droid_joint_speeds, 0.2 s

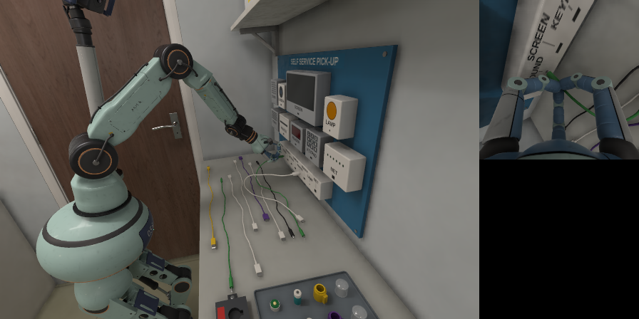R joints -26 38 100 70 -24 130, 615 215 107, 71 -4 -70, -70 3 -71, 0, tips 0 -6 130, 8 4 133, -9 4 133. Torso joints 255. Base. Camera 319 -678 539, 12 90 -42, 98 -17 -9

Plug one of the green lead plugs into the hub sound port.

[0.01, 0.03, -0.05, 0.04, 0.02, -0.05, 1.00, 0.000, 0.000, 0.000, 0.000, 0.000, 0.000, 0.000, 0.000, 0.000, 0.000, -0.002, 0.000, 0.00]
